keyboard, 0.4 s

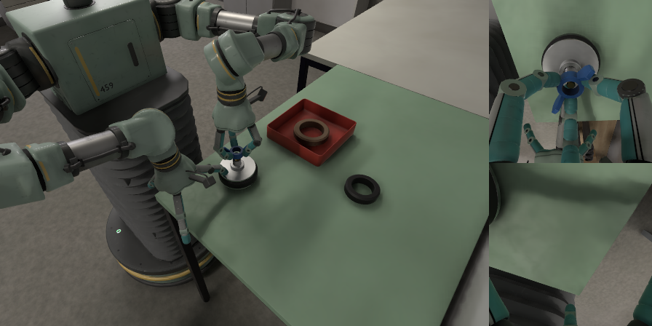R -154 569 411, 11 99 6, -80 13 -58, 142, tips 0 -109 127, 95 55 129, -96 55 129. L -36 487 497, 0 100 0, 96 0 -28, 28, tips 0 23 146, 19 -11 145, -18 -10 145. Camera 582, -2 73 68, 100 3 0

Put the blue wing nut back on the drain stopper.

L> a1 f2 s1 x15
